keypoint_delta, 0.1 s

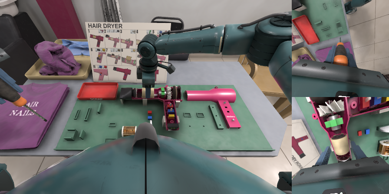R 9 418 376, -1 100 1, -1 1 -100, 65. L -332 224 190, 0 100 1, -50 1 -86, 29. Base. Head 0 52. Camera 508, 0 78 62, 100 0 0

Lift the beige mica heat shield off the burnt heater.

R500514500501500500500500500 L500500500514499525485500475
